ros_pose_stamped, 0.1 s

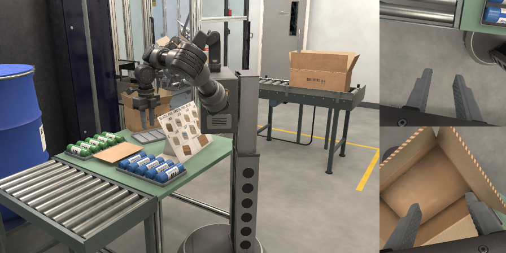R 410 -784 302, 1 -10 -99, -99 -12 0, 62. L 362 368 390, 0 0 -100, -70 -71 0, 30. Base. Camera 217 1690 826, -2 -95 -32, -100 3 -2
right_pose: {position: {x: 0.4098, y: -0.7842, z: 0.3020}, orientation: {x: 0.748, y: -0.662, z: 0.037, w: 0.036}}
right_gripper: {position: 0.0618}
left_pose: {position: {x: 0.3616, y: 0.3678, z: 0.3897}, orientation: {x: 0.925, y: -0.379, z: -0.001, w: 0.001}}
left_gripper: {position: 0.0302}
base: {forward: 0.0000, left: 0.0000, turn_left: 0.000}

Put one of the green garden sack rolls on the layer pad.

right_pose: {position: {x: 0.4101, y: -0.7841, z: 0.3018}, orientation: {x: 0.748, y: -0.662, z: 0.038, w: 0.035}}
left_pose: {position: {x: 0.3603, y: 0.3672, z: 0.3904}, orientation: {x: 0.925, y: -0.379, z: 0.000, w: 0.000}}
base: {forward: -0.0411, left: -0.0021, turn_left: 0.106}
